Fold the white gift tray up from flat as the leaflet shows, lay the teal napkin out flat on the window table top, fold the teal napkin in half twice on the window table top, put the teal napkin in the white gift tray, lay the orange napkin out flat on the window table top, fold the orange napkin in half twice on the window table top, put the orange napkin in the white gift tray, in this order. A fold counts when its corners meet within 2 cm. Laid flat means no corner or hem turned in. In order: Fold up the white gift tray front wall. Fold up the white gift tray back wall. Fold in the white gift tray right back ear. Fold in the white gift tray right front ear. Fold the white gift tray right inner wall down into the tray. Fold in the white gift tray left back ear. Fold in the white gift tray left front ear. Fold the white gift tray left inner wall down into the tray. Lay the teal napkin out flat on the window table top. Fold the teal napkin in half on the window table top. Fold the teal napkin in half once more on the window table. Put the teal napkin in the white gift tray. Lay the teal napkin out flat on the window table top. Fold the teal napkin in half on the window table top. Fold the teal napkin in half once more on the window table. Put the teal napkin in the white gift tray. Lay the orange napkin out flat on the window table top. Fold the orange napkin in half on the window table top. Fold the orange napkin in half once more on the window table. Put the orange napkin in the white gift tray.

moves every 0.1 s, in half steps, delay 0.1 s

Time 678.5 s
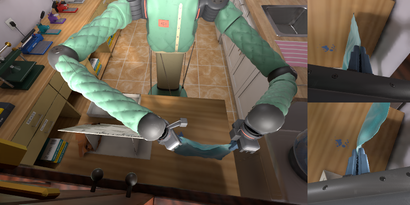C557 R518649300552585505539482410002e393596381 L570650291488598483489482402002e660643383

hold
hold
hold
R497506512496500500500 L500504511496500500500
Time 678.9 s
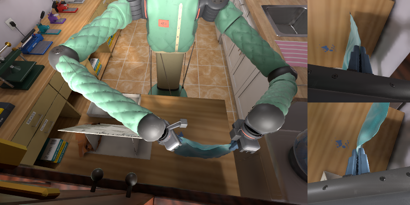C557 R518649300552585505539482410002e394597381 L570650292488598483489481402002e660643383

R502516522491502501500 L502514522489500500500
R505526536487502501500 L505524535484500502500
R506530543485502500500 L507530542481500503500
R505536547485502500500 L506534543480500503500
